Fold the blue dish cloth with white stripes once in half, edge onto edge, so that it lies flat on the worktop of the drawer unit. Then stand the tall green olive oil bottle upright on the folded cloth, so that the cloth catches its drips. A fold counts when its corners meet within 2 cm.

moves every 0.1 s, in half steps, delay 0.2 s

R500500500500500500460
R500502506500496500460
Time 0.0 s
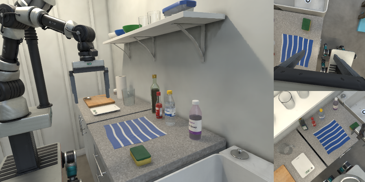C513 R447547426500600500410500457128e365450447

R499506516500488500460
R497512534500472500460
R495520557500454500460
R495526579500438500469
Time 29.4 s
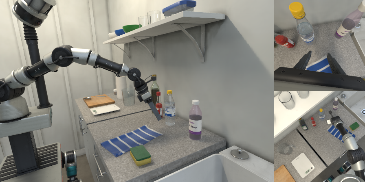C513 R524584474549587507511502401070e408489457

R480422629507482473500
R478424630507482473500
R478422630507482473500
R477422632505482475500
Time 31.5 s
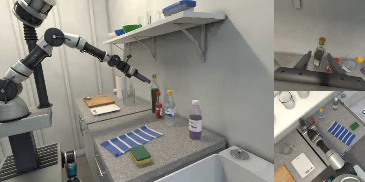C513 R520549537576558531538500408070e394475483

R575520529
R554514519
R531508511
hold
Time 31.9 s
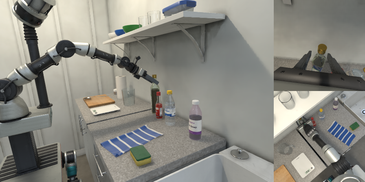C513 R534553543575558531538500408070e404490485

hold
R501498501501498499460
R500500500500498500460
R500500500500500500460
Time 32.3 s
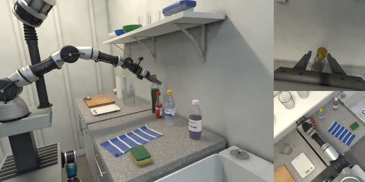C513 R536554544576558531538500408070e405493485

R500500500500500500471
hold
hold
R499500501
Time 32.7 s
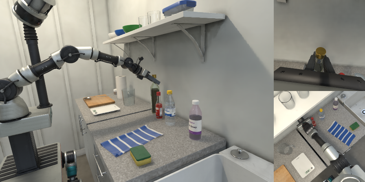C513 R537554544576557532539500408027e405493485

R499490501
R499480501
R499464501
R500446500
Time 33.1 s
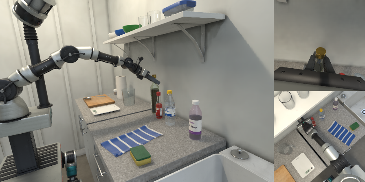C513 R536554544576557532539499408027e405492485

R501444499
R500456497
R499472499
hold
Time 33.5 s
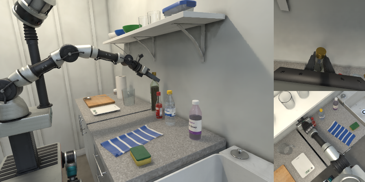C513 R536547544575558532539500408027e404491484

R497490500
hold
hold
hold
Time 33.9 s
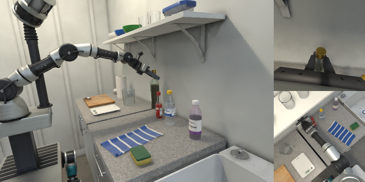C513 R536545544575557532539500408027e404490484

hold
hold
R499494499
hold
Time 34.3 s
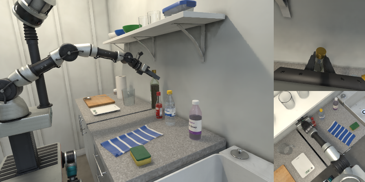C513 R536545544575557532539500408027e404490484

hold
R482490487
R462486473
R436476448
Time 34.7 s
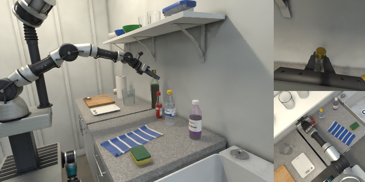C513 R536545544575557532539500408027e404489484

R417472424499502501500
R413476403499506501500
R414482387499508501500
R423488379499510501500
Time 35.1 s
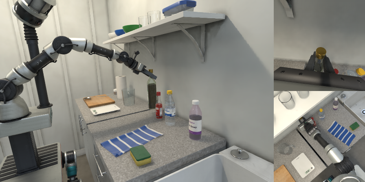C513 R527542536576557532538500408027e394473477

R433494372499512501500
R441496366499512501500
R448498365499512501500
R454496362499512501500
